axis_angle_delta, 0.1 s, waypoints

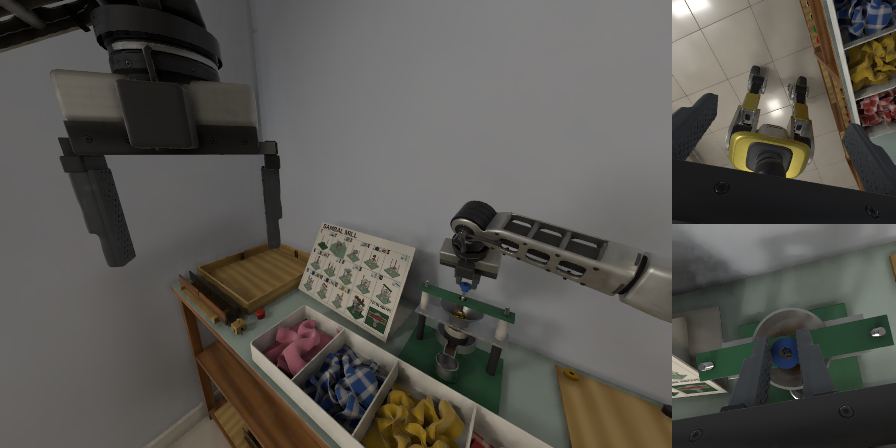R 499 -481 1087, 28 -41 -87, -83 -56 0, 23. L 341 31 1315, 0 0 -100, 0 -100 0, 110. Base. Camera 129 -27 1389, 91 -28 -30, -29 -96 0

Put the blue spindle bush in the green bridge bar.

right position: 0.2 -0.1 -0.3; rotation: 0.85 -0.48 0.19 0.5; gripper: 0.0
left position: 0.0 0.0 0.0
base: 0.0 0.0 0.0
